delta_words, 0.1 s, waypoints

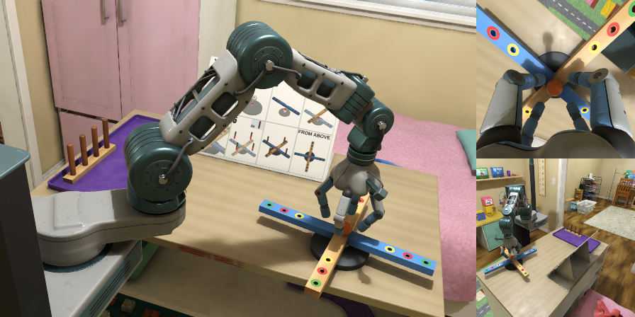R 297 675 889, -1 100 0, -87 -1 49, 65, tips 0 -39 158, 44 0 158, 0 46 158, -45 0 158. Base. Camera 773, 4 51 86, 100 -7 0

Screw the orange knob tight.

R left 1 down 11 ccw 13 close 16t500506500i492500499m500492499r508500499 B500500500
